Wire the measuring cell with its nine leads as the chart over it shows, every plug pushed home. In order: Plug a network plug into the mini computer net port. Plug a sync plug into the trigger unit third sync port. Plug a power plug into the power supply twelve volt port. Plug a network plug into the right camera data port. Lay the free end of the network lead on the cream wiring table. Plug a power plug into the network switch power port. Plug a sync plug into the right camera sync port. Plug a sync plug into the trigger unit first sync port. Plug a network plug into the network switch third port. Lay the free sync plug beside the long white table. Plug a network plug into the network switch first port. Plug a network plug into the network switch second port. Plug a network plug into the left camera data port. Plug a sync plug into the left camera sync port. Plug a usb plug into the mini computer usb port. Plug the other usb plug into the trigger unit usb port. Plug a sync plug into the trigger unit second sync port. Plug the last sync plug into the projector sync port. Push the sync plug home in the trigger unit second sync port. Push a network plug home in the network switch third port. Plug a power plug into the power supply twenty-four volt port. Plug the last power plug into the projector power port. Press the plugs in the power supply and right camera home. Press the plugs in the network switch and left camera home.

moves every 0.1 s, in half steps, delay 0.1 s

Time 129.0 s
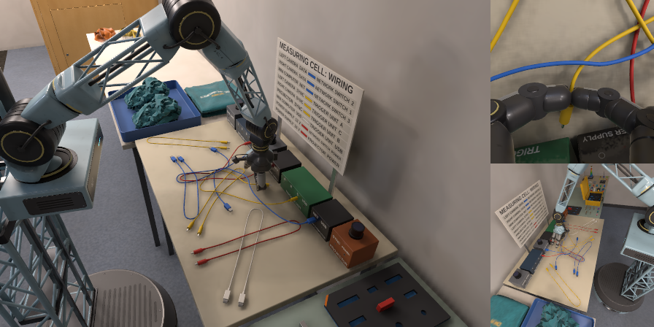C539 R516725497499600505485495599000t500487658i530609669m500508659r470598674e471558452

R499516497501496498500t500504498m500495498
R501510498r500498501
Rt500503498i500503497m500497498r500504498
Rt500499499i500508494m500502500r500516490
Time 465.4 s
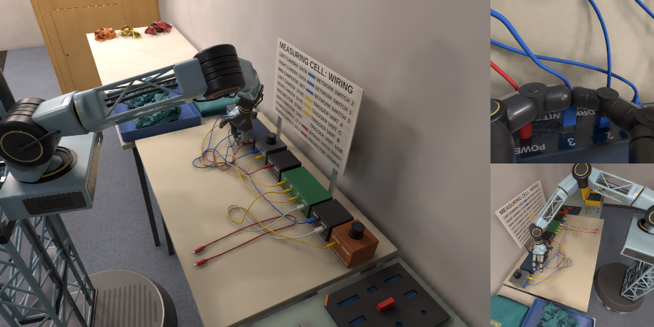C539 R493720567480596521456472586000t500487659i530598674m500507661r470599674e485593457

R506498502489496494500i500508495r500508495
R505500504485496493500i500507496m500496498r500507496
R505500504486498491500i500506497r500505497
R506498506488498492500i500505497r500504497
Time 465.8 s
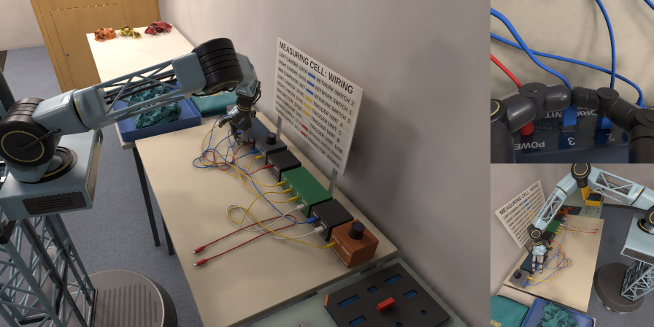C539 R494720567484598514454480586000t500487659i530608669m500507661r470609669e483591461

R506496506490498493500r500503498
R507498504491496495500t500503498r500503498
R507498504493496496500i500502499
R507500504
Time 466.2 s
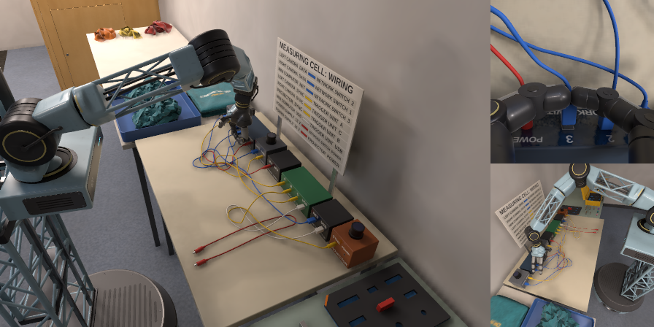C539 R494720567488599507452488587000t500487659i530613666m500507661r470613666e481589468

Ri500501499r500501500
Ri500502498
hold
Ri500501499m500497498r500501499
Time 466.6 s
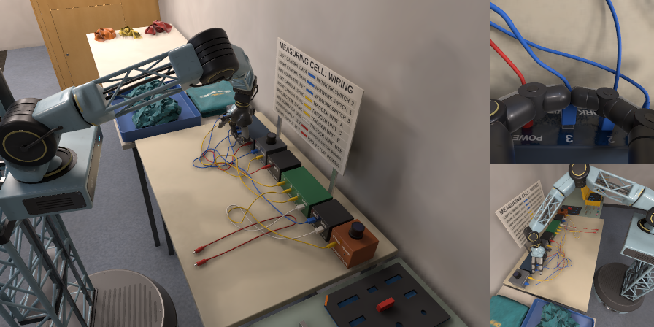C539 R495720567489599505451490587000t500486659i530614665m500507661r470616665e480588469

R509498505
R511498506498498499500
R512498508r500499500
R514498509
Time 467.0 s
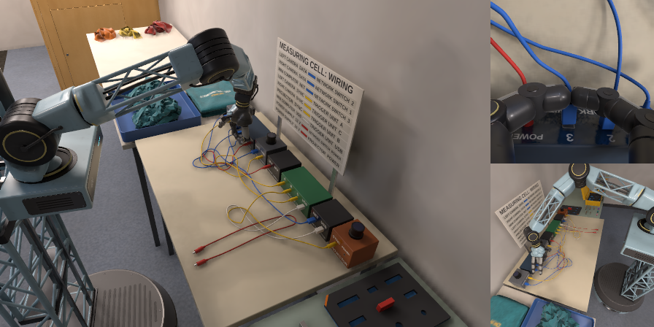C539 R495720567489599505451491587000t500486659i530616664m500508661r470616664e480589469

R514498509
R514500509
hold
hold
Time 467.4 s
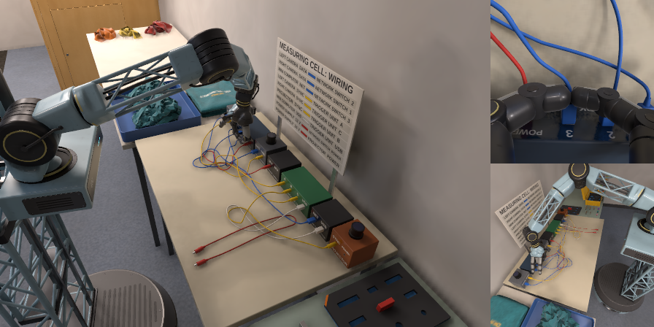C539 R496720568489599504451491587000t500486659i530616664m500508661r470614665e480589470

R511500506
Rt500502499m500497499
R505500504t500501500m500499500
R500500500t500499500m500501500
R498500499
R498500499t500498500m500501500
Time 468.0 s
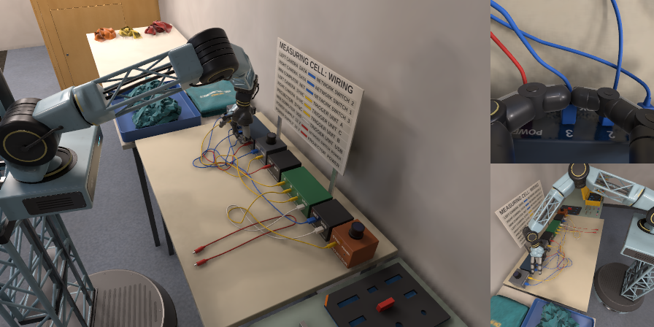C539 R496720568490599504451491587000t500486659i530616664m500508661r470615665e480588470

R498498499m500501500
R496492499t500496500m500504500
R493480496500500500500t500492500i500503498m500508500r500503498
R488464490500504500500t500494499i500506496m500507499r500507495
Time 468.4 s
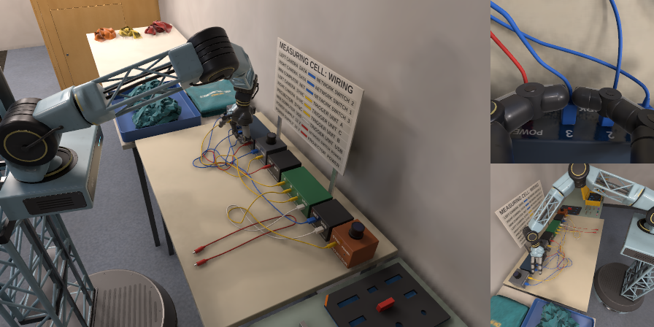C539 R495719567489599504450491586004t500484659i530616664m500511661r470615665e480588470

R486452466500520500500t500498499i500507495r500508494e492446464
R481450440500538500500t500502500i500505495m500501500r500507495e487426448
R481464412499556497500t500499500i500503497m500503500e479412439
R482482398499570497500t500495500i500503497m500506500r500502498
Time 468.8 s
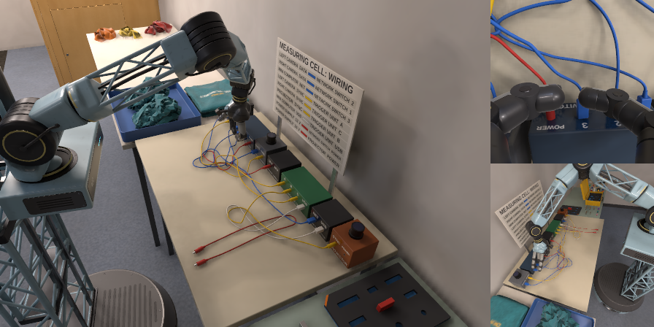C539 R492710559491599506467491594012t500481658i530621660m500516660r470623658e478577464

R484494392498580499500t500491500i500503497m500510500r500501499
R484498390497582501500t500492500
R482500390497580501500i500503497
R482502390497580501500i500503497
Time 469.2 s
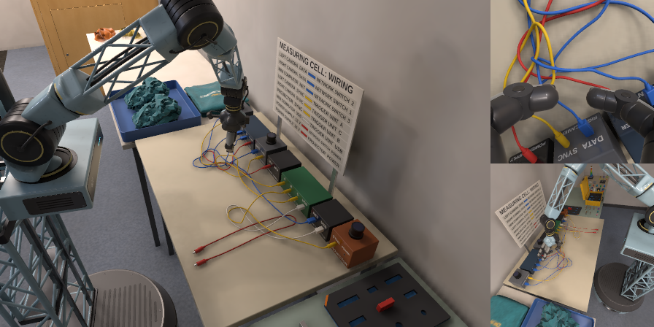C539 R489709537497600509522492597029t500473658i530620661m500525660r470625657e471559454

R484500390496580501500i500503497
R486498391496580501500e453438496
R488498391496580501500i500503497e455446496
R486500391496580501500i500503497
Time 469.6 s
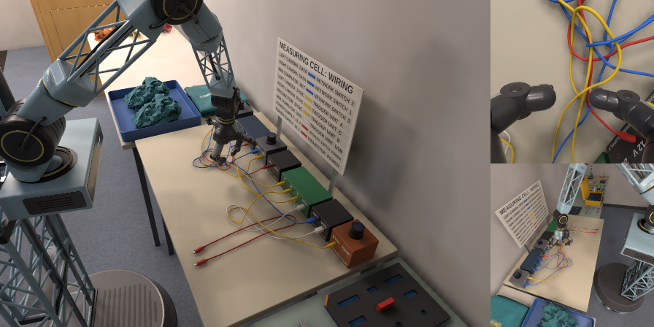C539 R486709515501600508571494570032t500471658i530618663m500526660r470625657e461544452

R484500392496580501500i500503497
R483500394497580503500
R484502392497580503500i500505496
R487504389497580503500
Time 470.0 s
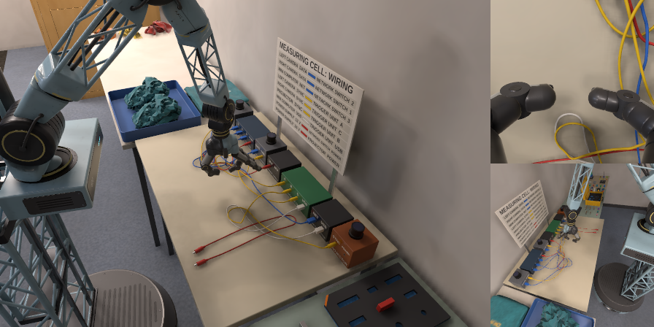C539 R483709492503600505598496520032t500471658i530616665m500527660r470625657e452535452

R486502393497580503500
R486500393497580503500i500505496
R488498391497580503500i500505496
R486500393499580504500
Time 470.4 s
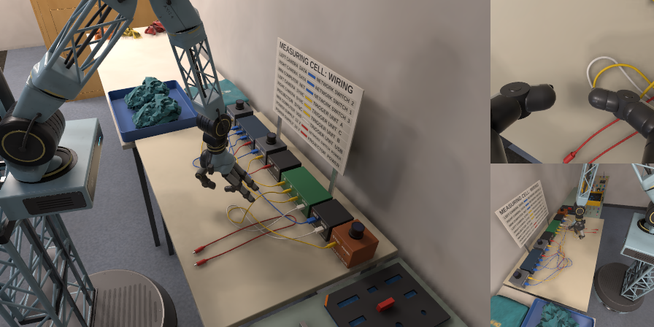C539 R480709470503600501593498463032t500471658i530621660m500527660r470625657e448531450

R486500393499578504500
R486500391499576504500i500502498
R486498393499566502500
R486500393499554502500e499496430
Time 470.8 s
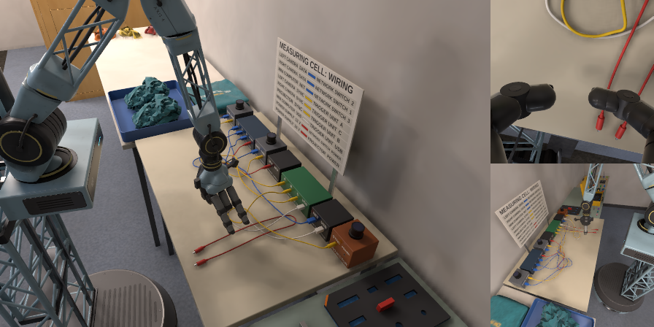C539 R477709448501600500559500419032t500471658i530623659m500527660r470625657e447528441

R487506393499534502500
R489516400499518502500
R492530426
R494540452
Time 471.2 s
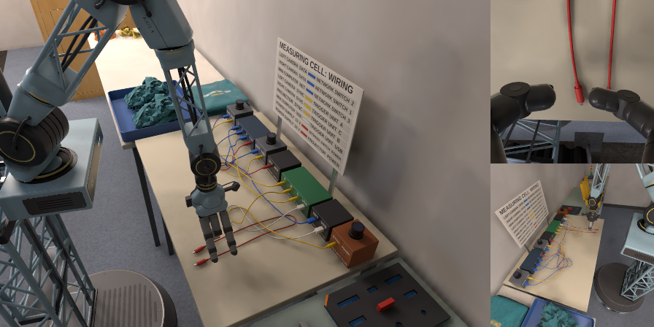C539 R475711428500600501540501408032t500471658i530623659m500527660r470625657e448529426

R495538475498500499500
R497530491
R498516499
hold
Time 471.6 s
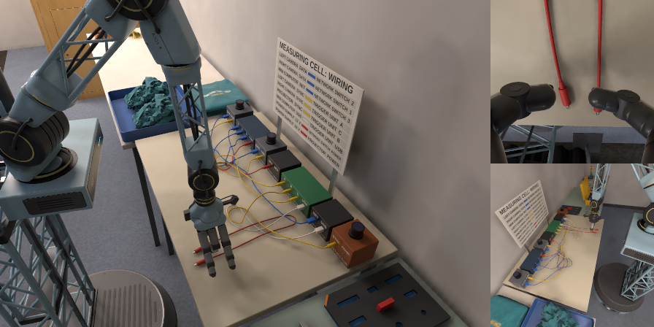C539 R474718423500600500540500408032t500471658i530623659m500527660r470625657e454535422

hold
hold
R497508503500494500500t500504500i500502498m500496500
R494516505500488500500t500505500m500495500
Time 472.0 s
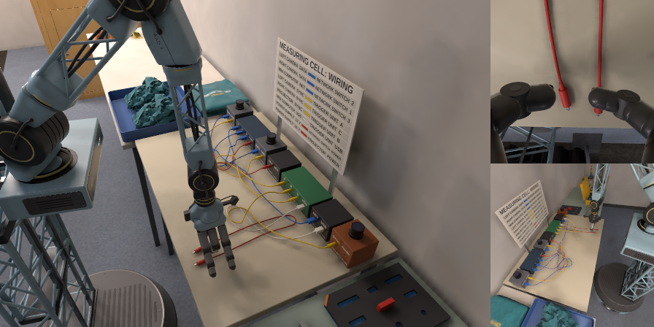C539 R474718423500600500540500408032t500471658i530623659m500527660r470625657e455535423

R490524505500482500500m500495500
R486526506500476500500t500504500m500495500
R485526508500474500500m500495500
R487526508500476500500t500503500
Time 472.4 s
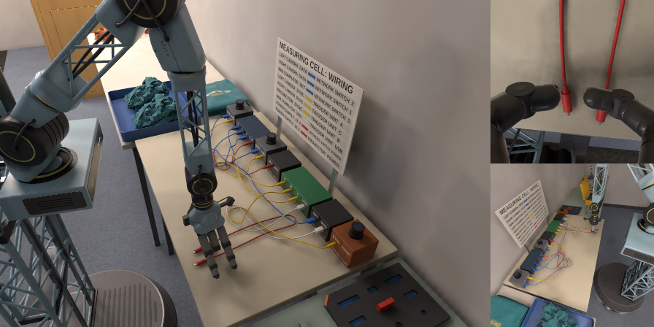C539 R472723424500600500553500415021t500476658i530622660m500521660r470625657e458539424

R492522506500484500500t500503500
R495518503500492500500t500500499m500498499
R498514499t500502498i500501499m500495497r500497503
R500510500t500502500i500503497m500499500r500499500
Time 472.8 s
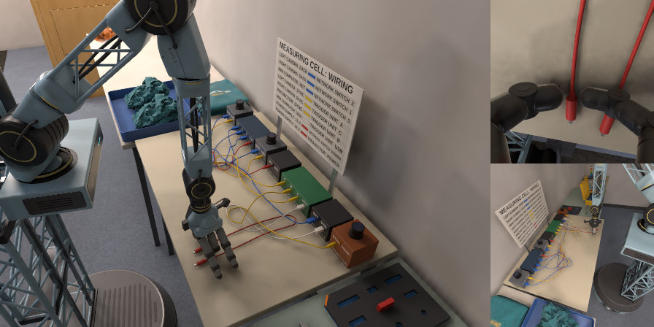C539 R470728425500600500561500421015t500478658i530622660m500517660r470625657e462543426

R500506500t500502499i500502498m500497499r500499501
Rt500500501i500504496m500502502r500501499
Rt500501501i500505496m500502501r500504496
R500500500500498500500t500501501i500504496m500500501r500503497
